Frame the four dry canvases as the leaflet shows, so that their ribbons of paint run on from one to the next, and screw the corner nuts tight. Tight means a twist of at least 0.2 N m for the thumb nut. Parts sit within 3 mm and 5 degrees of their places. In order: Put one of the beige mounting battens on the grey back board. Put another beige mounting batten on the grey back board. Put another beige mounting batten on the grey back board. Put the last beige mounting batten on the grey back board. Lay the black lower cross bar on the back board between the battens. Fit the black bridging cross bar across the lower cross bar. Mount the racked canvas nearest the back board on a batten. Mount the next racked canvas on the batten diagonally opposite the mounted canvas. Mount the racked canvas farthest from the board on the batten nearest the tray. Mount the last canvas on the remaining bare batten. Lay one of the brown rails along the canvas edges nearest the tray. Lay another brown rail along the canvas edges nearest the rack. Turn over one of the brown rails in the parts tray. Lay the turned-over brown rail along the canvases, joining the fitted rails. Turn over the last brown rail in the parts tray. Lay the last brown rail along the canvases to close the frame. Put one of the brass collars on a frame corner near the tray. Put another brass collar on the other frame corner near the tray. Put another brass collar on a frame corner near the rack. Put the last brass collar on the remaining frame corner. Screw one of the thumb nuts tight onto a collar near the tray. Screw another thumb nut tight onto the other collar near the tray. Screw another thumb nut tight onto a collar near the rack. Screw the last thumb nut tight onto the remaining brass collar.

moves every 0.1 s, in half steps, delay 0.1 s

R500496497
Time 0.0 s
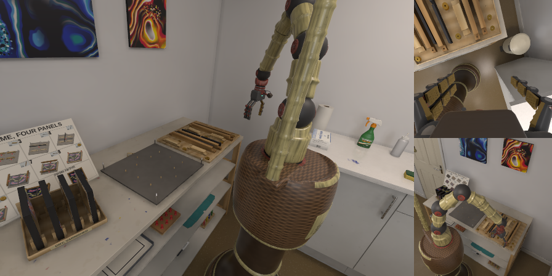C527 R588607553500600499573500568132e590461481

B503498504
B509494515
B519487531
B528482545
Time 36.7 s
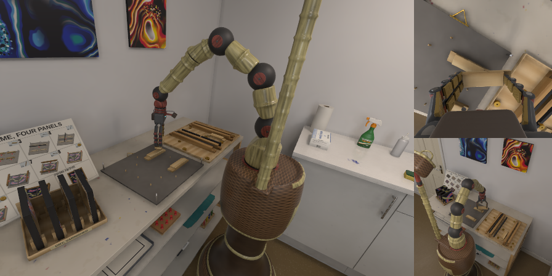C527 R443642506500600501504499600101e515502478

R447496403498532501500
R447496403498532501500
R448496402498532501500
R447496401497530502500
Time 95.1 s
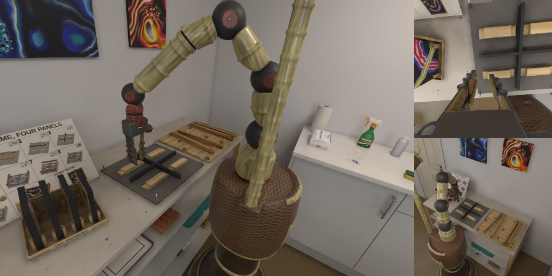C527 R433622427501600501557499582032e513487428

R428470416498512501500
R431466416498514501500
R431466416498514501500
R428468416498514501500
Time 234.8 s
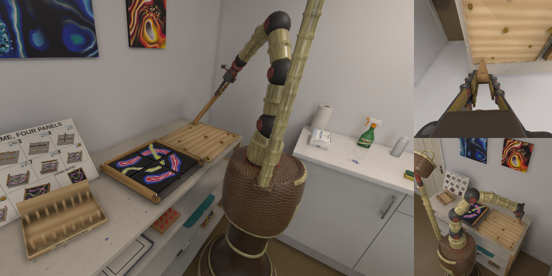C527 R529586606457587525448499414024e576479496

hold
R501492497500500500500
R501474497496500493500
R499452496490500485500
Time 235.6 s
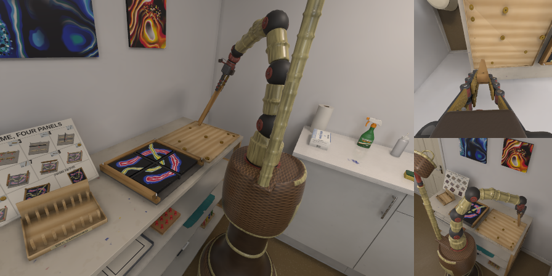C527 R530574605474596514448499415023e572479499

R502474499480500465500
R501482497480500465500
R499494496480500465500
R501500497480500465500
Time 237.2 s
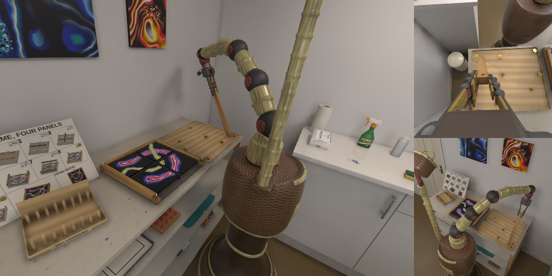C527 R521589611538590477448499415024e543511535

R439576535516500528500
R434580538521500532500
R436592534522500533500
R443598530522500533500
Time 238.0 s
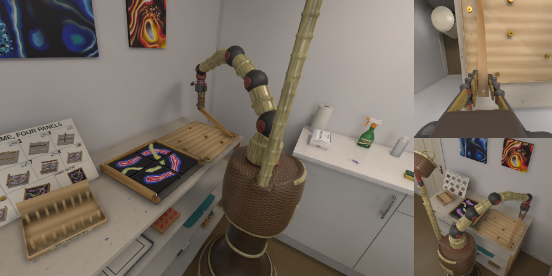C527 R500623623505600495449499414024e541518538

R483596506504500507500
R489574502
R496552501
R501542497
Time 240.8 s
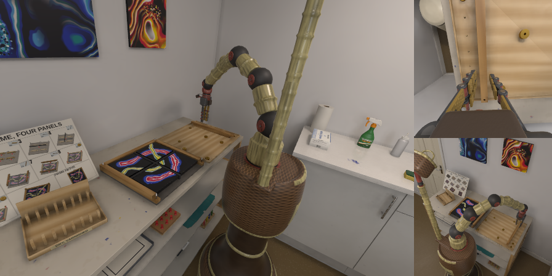C527 R510644617499600499448499414033e547516537

hold
hold
hold
hold
hold
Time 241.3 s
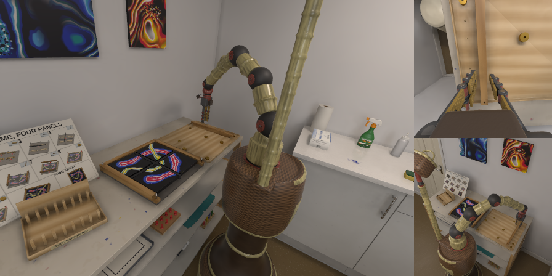C527 R511644616500600499448499414033e547516537

R502494499
hold
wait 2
R519504485
R537510473
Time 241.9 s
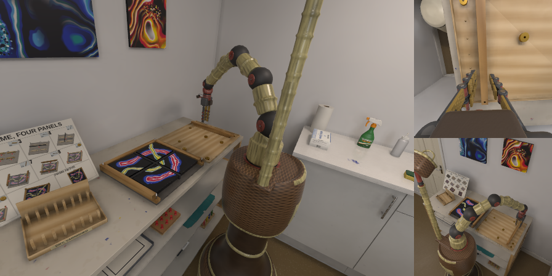C527 R511643616500600499448499414033e547516537

R556516461
R562518460
R558524460
R547526469500502500500
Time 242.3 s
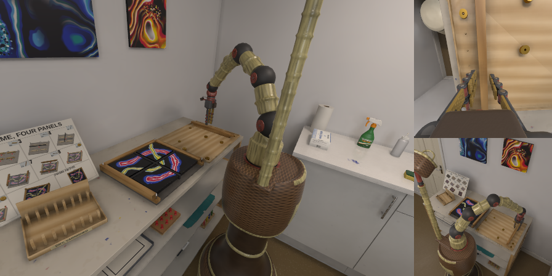C527 R520647610500600499448499414033e552512534

R526526481
R509524492
R501514497
hold
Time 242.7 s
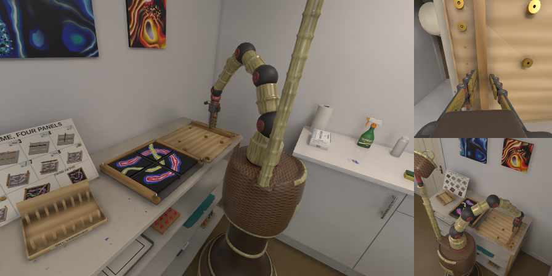C527 R526653606499600499448499415033e554513535

hold
R502496496500500500479
hold
hold
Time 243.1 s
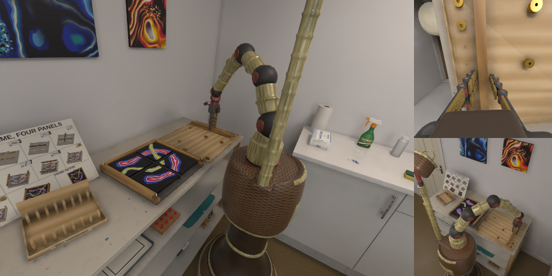C527 R526654606500600499448499415033e554513535

hold
hold
hold
hold
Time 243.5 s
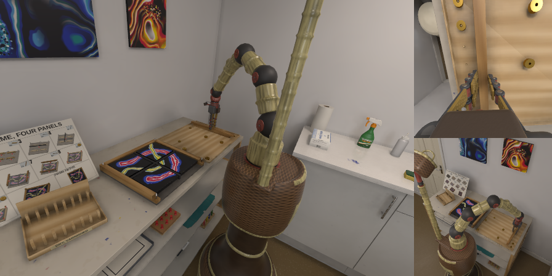C527 R526654607500600499448499415024e554513535

hold
hold
hold
hold
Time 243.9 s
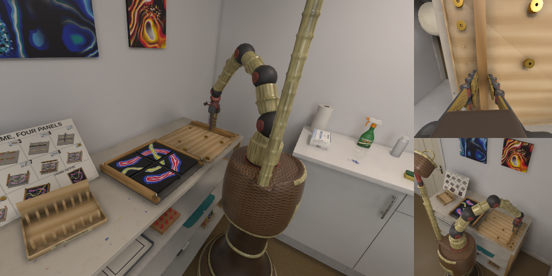C527 R526654607500600499448499415023e554513535

hold
R501468497
R499440496
R495412484502496499500
R490410463500492500500
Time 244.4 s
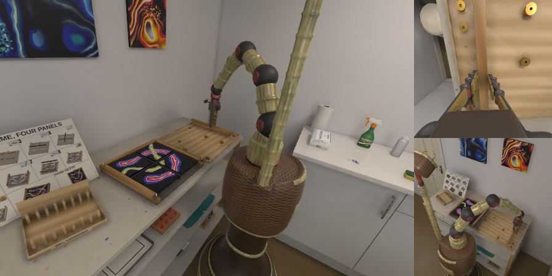C527 R526645606500600499448499414023e555508531

R480432437500484500500
R472464413500478500500
R467492398499472498500
R464494397498472501500
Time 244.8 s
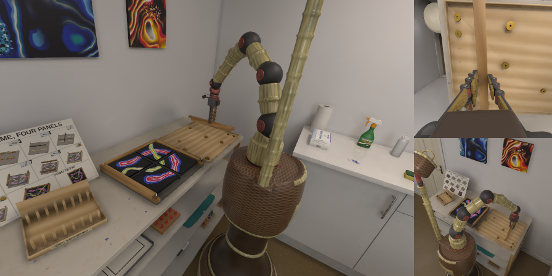C527 R521636591500600500461500408023e554498519

R467496395497472499500
R468494397498474501500
R468496397498474501500
R467494398498474501500
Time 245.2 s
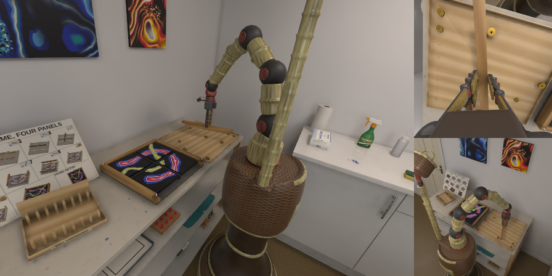C527 R514636570500600500479500402023e553492507

R466496396498472501500
R466496396498472501500
R467496395498474501500
R468496397498474501500
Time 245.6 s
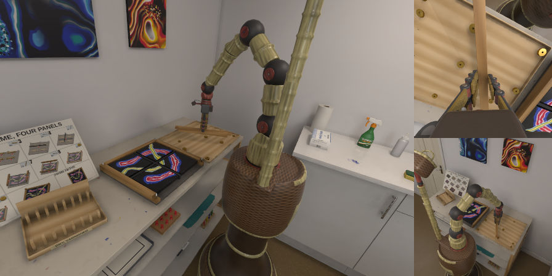C527 R507636550500600500498500400023e551488496

R468496397498474501500
R467496398498472501500
R467496398498472501500
R467496398497474499500
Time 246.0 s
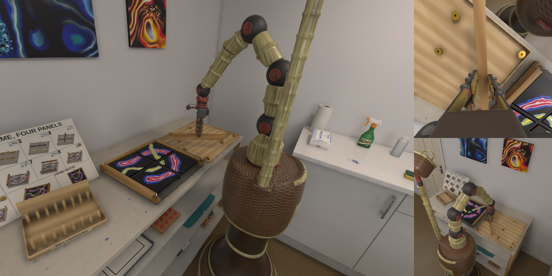C527 R501636532500600500514500401023e550486488

R467496398498474501500
R466496396498474501500
R468496397498472501500
R467496398497472499500
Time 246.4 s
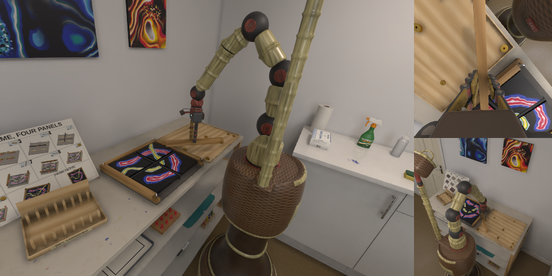C527 R494636509501600501535500406023e549484477

R467496398497472502500
R465496399497474502500
R468496399497474502500
R468496399497474499500
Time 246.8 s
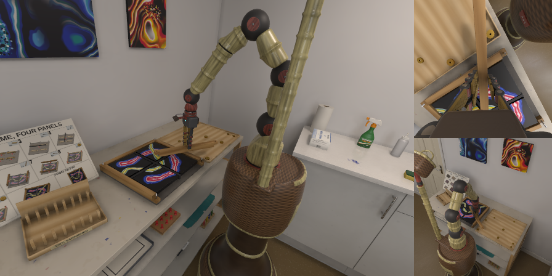C527 R487636489501600500552500414023e547484469

R469496398498474501500
R467496398497472502500
R467496398497472502500
R467494398496474501500
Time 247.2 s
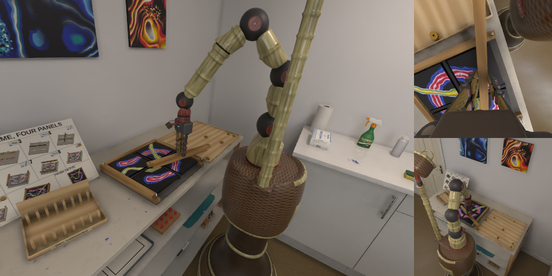C527 R480637469500600500567500426023e544484461

R467494398497474499500
R468496399498474501500
R468496399498474501500
R468496404497474502500
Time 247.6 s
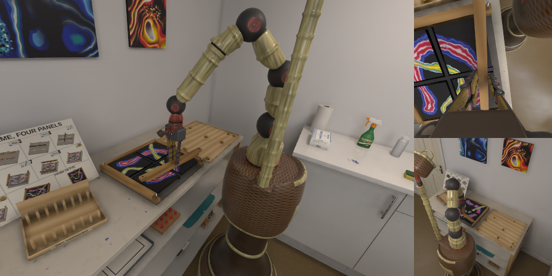C527 R474637449501600501579500439023e539486454

R474500424496478501500
R485504448496486501500
R492504474498494501500
hold
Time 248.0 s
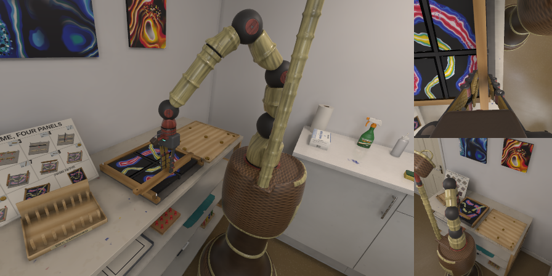C527 R469638437501600500586499448023e536488449

hold
hold
hold
R503496501
R502496503
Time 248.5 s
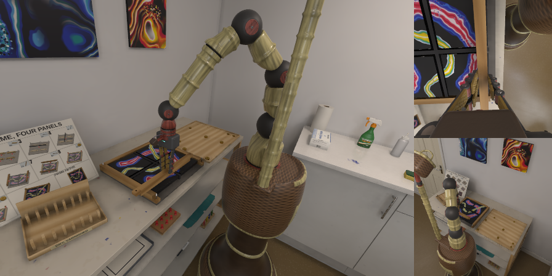C527 R469638437500600500586500448023e536488449

hold
hold
hold
R524498515
R549500530
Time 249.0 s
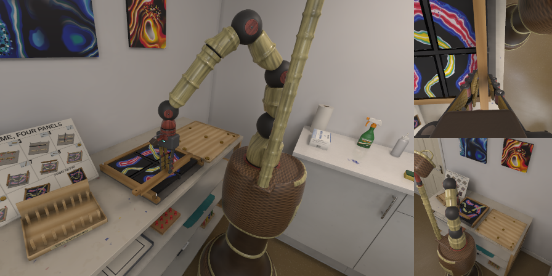C527 R469638437500600500586500448023e536488449

R572500544
R577498548
R562504541502500499500
R544510527
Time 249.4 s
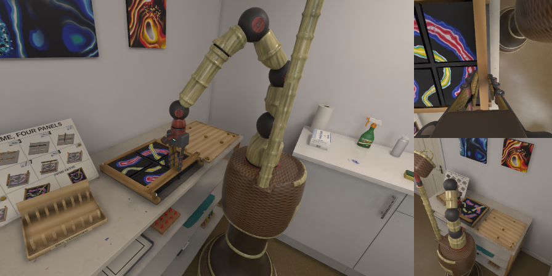C527 R481638444499600499586500448023e543485452

R520518513
R507520503
R503518501
R503510501
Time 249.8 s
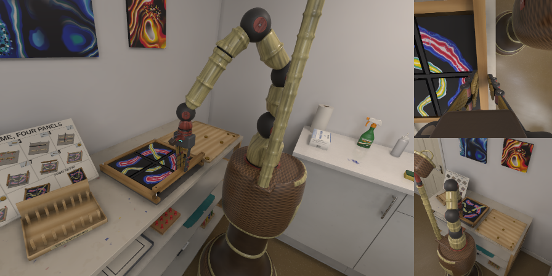C527 R486642448501600500586499448023e543485453

R504504502
R505500504
R504500502
hold
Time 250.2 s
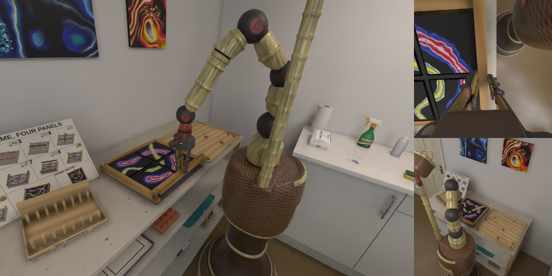C527 R486644448501600500586500448023e541487453

R501500497
R499500496
hold
R502502499
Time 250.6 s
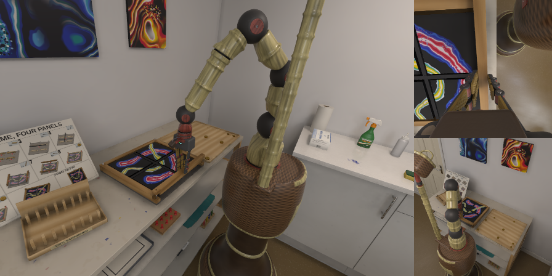C527 R486645448501600500586500448023e541487453

R504504502
R504506502
hold
hold
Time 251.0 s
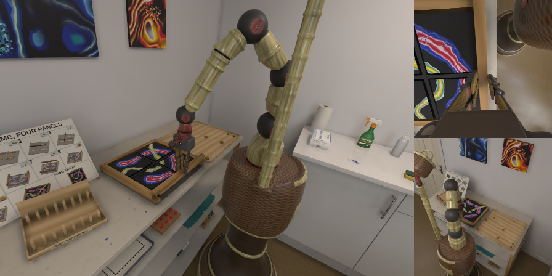C527 R486645448501600500586500448023e541487453

R506500501
R504496499
R506498501
R505502504
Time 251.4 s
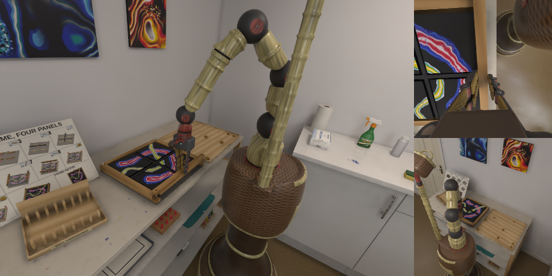C527 R486645448501600500586500449023e541487453

hold
hold
R503504501
R501504497
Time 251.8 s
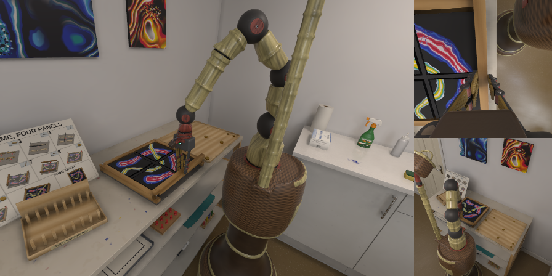C527 R486645448500600500586500449023e541487453

hold
hold
hold
R501504502
hold
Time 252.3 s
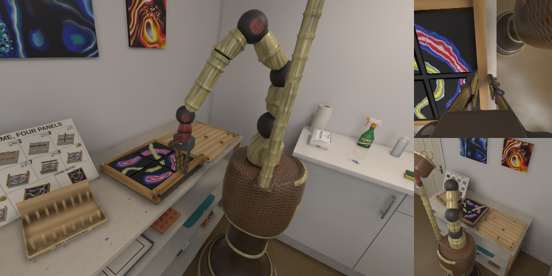C527 R486645448501600500586500449023e541487453

hold
R504506499500500500500
R506506498
hold
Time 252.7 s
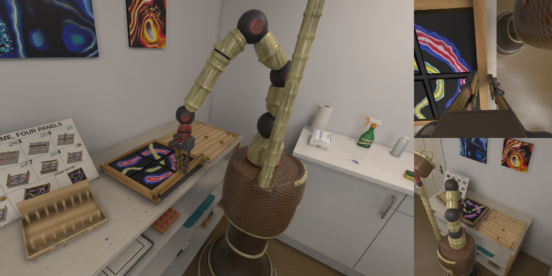C527 R486645448500600500586500449023e541487453

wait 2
R504506499
R503510501
R503512501
R503514501
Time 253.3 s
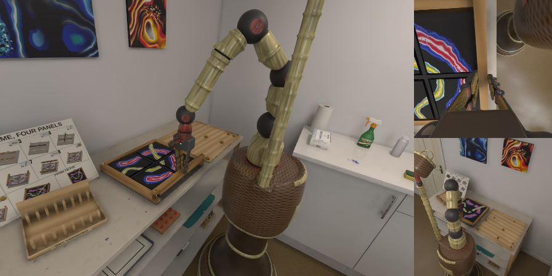C527 R486645448501600500586500449023e541487453

hold
hold
R504510499
R504506499
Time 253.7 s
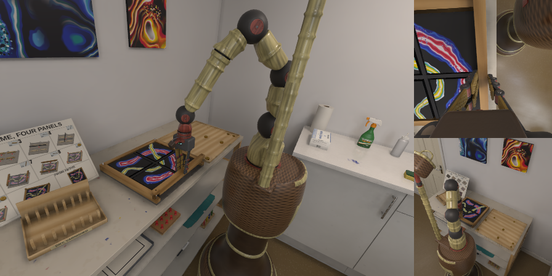C527 R486645448501600500586499449023e540487453

R504502499
R504498499
R506500501
R508504502
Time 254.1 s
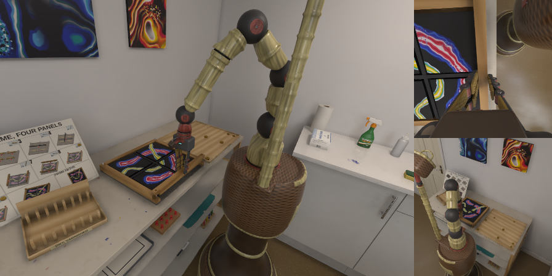C527 R486645447501600500586499448023e541487453

hold
hold
R500496500
R496496501
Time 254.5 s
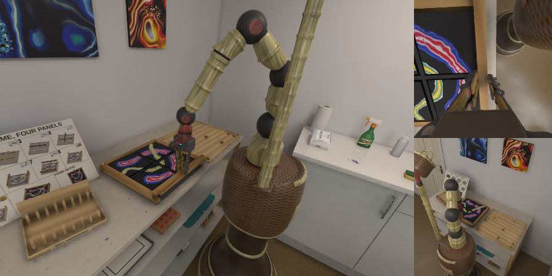C527 R486646448501600500586499449023e541487453

R494496499
R497496499
R499496503
R502496506
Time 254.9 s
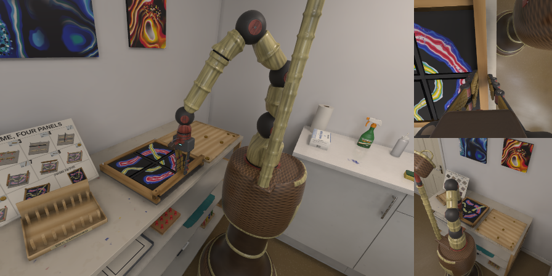C527 R486646447501600500586499449023e540487453

hold
hold
R502496499
R502496496
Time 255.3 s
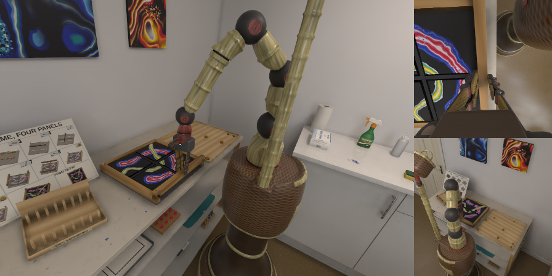C527 R486646448501600500586499449023e540487453

hold
R503496498
R504496502
R504496507
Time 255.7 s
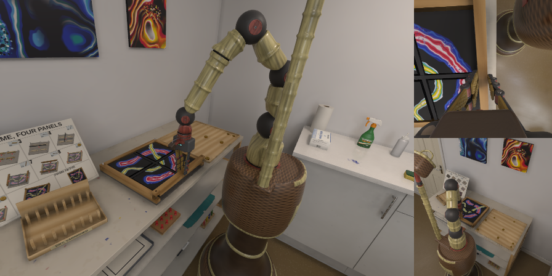C527 R486646447501600500586499449023e540487453

hold
hold
R500496500
R498498497
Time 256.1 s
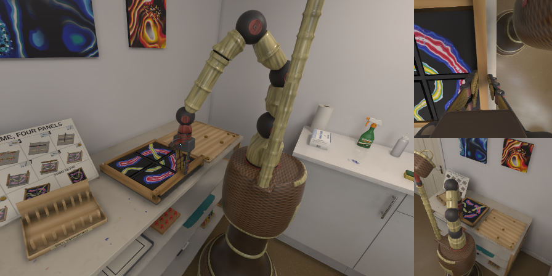C527 R486646448501600500586499449023e540487453

hold
hold
R499496503
R499496506
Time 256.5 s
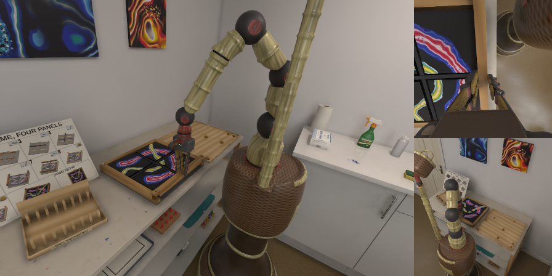C527 R486646447501600500586499449023e540488453

hold
hold
R504496502
R507496500
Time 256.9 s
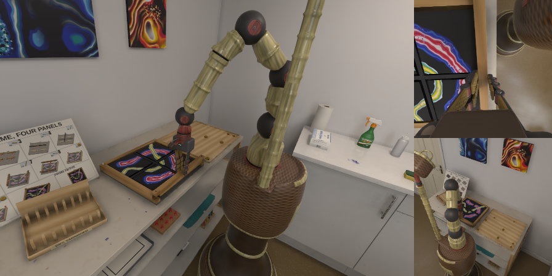C527 R486646447502600499586498449023e539488453

hold
hold
R502496499
R500496500
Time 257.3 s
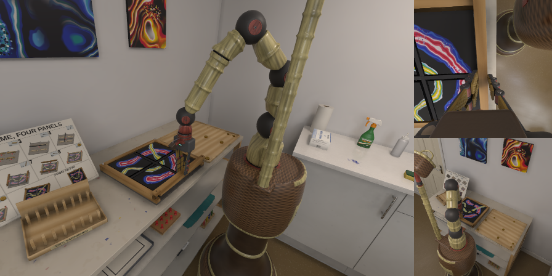C527 R486646448501600500586499449023e540487453

R499498503
R502502503
hold
hold
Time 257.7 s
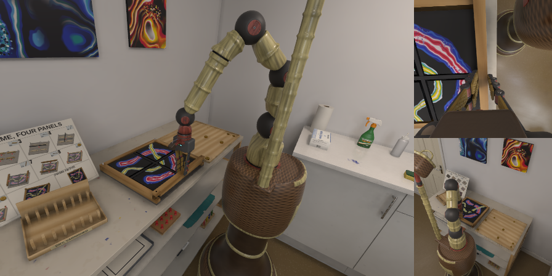C527 R486647448501600500586499449023e539488453

hold
R503498501
R503500501
R504502502
R504504502
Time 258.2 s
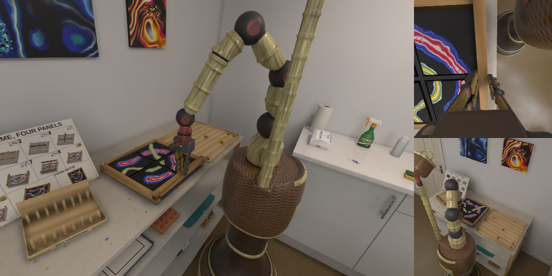C527 R486648448501600500586499449023e539488453

R503502501
R502500496
R504500499
R504500502
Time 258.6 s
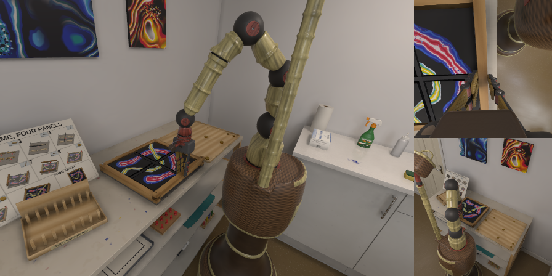C527 R486649447501600500586499449023e538489452

R502498503
R498498501
R502498499
R504498499
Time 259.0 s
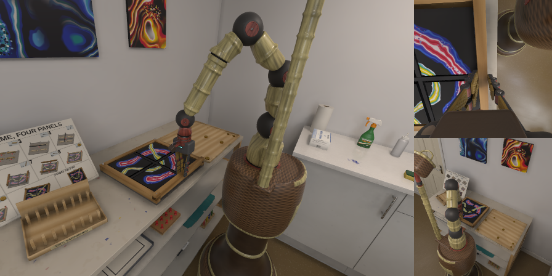C527 R486649448501600500586499449023e537489453

R504498502
R502498506
R502500503
R503500501
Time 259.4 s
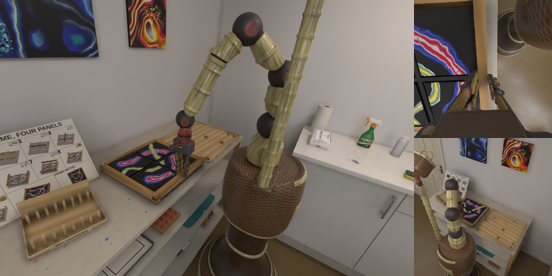C527 R486650448501600500586499449023e537489453

R503500501
R503498501
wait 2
R503498501500500500514
R503498501500500500508
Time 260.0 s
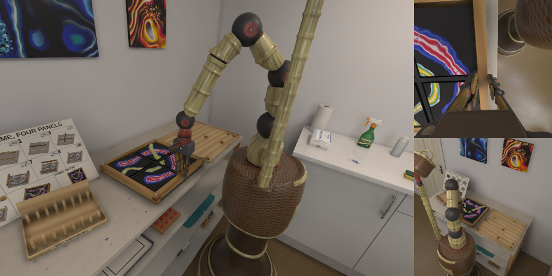C527 R486650448501600500586499449023e537490453

hold
hold
hold
hold
